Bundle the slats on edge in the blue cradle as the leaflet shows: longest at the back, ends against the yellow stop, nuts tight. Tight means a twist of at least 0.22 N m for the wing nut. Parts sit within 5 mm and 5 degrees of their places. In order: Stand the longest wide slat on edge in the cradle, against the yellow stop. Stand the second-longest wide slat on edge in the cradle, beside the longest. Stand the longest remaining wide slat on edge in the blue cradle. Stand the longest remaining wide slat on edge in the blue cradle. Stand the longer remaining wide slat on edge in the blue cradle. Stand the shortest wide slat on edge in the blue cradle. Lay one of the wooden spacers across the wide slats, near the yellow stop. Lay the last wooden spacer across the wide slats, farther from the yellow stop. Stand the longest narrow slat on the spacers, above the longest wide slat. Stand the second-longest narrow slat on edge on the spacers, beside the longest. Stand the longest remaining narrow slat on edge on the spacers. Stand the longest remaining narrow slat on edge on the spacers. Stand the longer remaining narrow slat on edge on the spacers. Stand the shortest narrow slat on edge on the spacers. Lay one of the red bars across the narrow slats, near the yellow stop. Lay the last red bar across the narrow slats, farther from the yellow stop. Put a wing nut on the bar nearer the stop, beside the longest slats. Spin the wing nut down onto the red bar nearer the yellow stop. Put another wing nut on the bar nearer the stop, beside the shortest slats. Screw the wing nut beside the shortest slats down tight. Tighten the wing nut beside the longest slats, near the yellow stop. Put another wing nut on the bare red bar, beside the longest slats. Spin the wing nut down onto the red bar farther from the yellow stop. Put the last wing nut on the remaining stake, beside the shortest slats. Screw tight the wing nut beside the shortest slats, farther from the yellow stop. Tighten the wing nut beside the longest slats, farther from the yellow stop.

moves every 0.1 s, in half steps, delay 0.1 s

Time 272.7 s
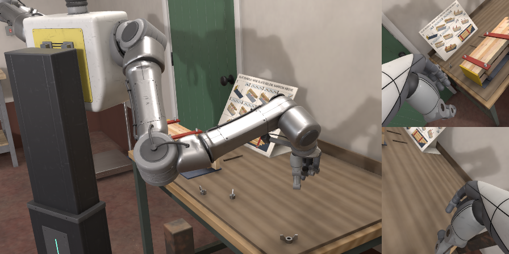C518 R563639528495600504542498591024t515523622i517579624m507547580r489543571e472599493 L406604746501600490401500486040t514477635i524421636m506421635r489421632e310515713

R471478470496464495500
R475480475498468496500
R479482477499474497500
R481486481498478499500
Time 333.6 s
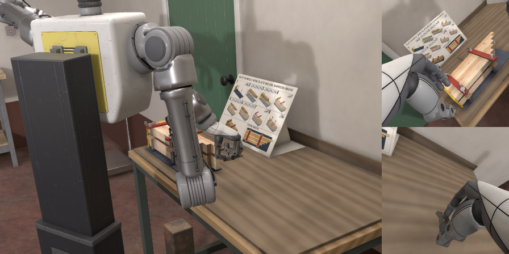C518 R520647613499600500600501506005t517536622i519567623m507548570r489545562e489639539 L422604714502599490401500486040t514477635i524421636m506421635r489421632e327515681

R469452615501460498500
R460474617501458498500t500504499
R456490621503456499500t500504499e528486581
R453498621502454501500e536482574
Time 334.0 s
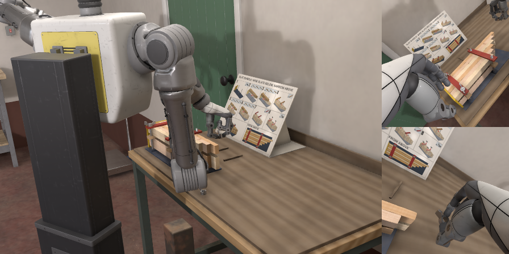C518 R513639637500600499594500534005t517536622i519567623m507548570r489546562e490637559 L423604713502600490401500486040t514477635i524421636m506421635r489421632e327515681

R451500620502454501500e533478575
R448502621502454501500m500500499e523476573
R449502619503454502500e517474574
R453502614503458502500e515472571
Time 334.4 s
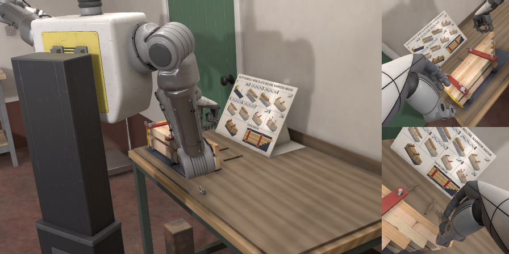C518 R503639663501600498578501563005t517536622i519567623m507548570r489546562e495632575 L423604713502600490401500486040t514477635i524421636m506421635r489421632e327515680

R458504601503464502500e529468563
R471512569504474500500e543472541
R486520534503486502500e546482517
R497516508503494502500e529494502
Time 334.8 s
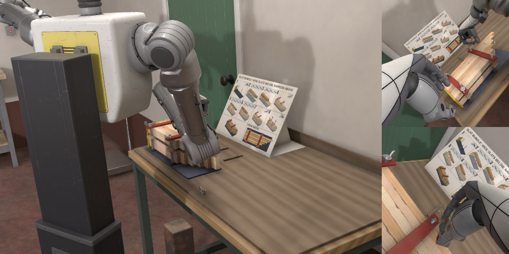C518 R495641682501600499562500579005t517536622i519567623m507548569r489546562e502626585 L423604714502599490401500486040t514477635i524421636m506421635r489421632e327515680

R501506498
Rt500504499i500496499
R499500497t500503499i500498499m500500502r500500501
Rm500500503r500499502
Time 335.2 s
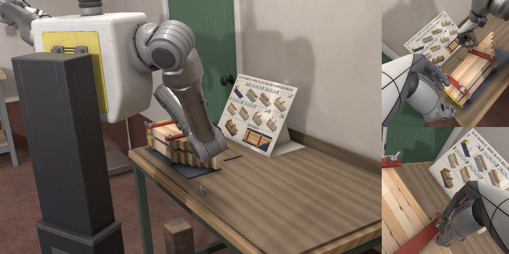C518 R495642683500600500560500580005t517536622i519567623m507548569r489546562e503626585 L423604713502600490401500486040t514477635i524421636m506421635r489421632e327515680

R501506498497500501500i500497499e509494508
R501510498494500499500t500502499m500500502r500499502e516490512
R502512497e520490510
R502510497e518492504
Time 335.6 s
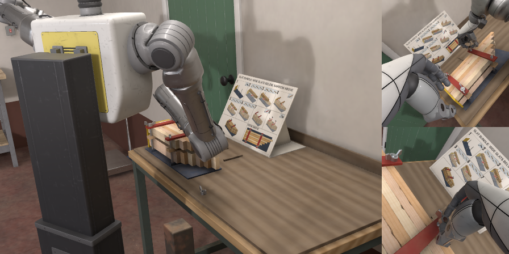C518 R495644683501600497560502580005t517536622i518567624m507548572r489545564e506625586 L423604713502599490401500486040t514477635i524421636m506421635r489421632e327515680

R502512497e512496500
R501510498
hold
R499500497
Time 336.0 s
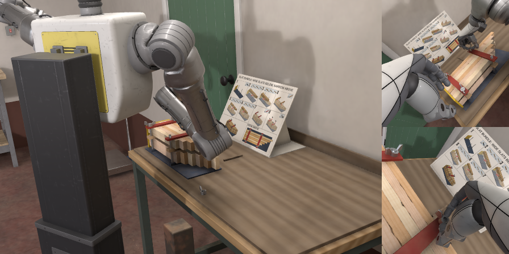C518 R495647683501600497560502580006t517535622i518566623m507548573r489545565e507625585 L423604713502600490401500486040t514477635i524421636m506421635r489421632e327515680

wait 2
R499498497t500502500i500499500
R499496497t500500501i500500501
R502492501t500499500i500501500
R502490504500498500500
